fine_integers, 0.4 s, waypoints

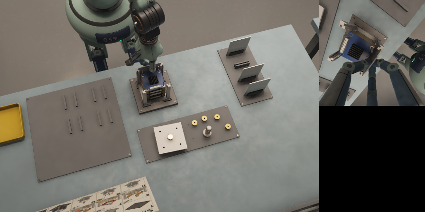R 333 82 120, 2 -2 -100, -100 -2 -2, 0, tips 0 -9 147, 5 5 146, -6 4 146. Base. Camera 934 -64 1136, -39 12 -91, 29 96 0
33271,8247,11999,22393,-22024,493,0,0,-937,14656,503,452,14565,-609,420,14619,0,0,0

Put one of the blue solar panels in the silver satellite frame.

33254,8108,10967,22415,-22034,525,0,0,-541,14557,95,149,14362,-212,216,14419,-6,12,-1
